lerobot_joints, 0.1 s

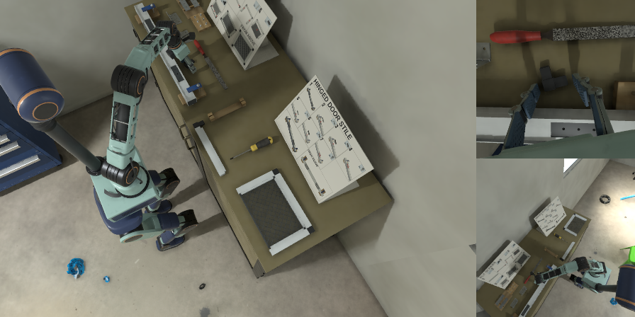R joints -36 34 13 82 -16 56 39, 484 406 30, 20 5 -98, 25 -97 0, 71. Torso joints 304. Base. Camera 236 -599 1355, 16 33 -93, 88 -47 -1
{"j1.pos": -36.0, "j2.pos": 34.2, "j3.pos": 12.8, "j4.pos": 81.6, "j5.pos": -16.0, "j6.pos": 55.8, "j7.pos": 39.2, "grip.pos": 52, "t1.pos": 304.4, "forward.pos": 0.0, "left.pos": 0.0, "turn_left.pos": 0.0}

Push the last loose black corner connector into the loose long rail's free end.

{"j1.pos": -36.0, "j2.pos": 34.6, "j3.pos": 12.6, "j4.pos": 81.8, "j5.pos": -16.1, "j6.pos": 55.0, "j7.pos": 39.4, "grip.pos": 52, "t1.pos": 304.4, "forward.pos": -0.1, "left.pos": 0.0, "turn_left.pos": 0.0}
